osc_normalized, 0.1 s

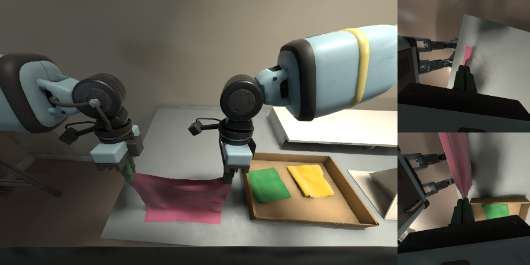R 332 -74 237, -26 1 -96, 96 -1 -26, 2. L 337 175 237, -26 0 -96, 96 -2 -26, 2. Base. Head 0 46. Camera 163 0 575, 70 0 -72, 0 -100 0

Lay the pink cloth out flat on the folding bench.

[0.041, -0.003, -0.033, 0.000, 0.005, 0.000, 1.00, 0.038, 0.000, -0.033, 0.000, 0.010, 0.000, 1.00, 0.000, 0.000, 0.000, 0.000, 0.000]
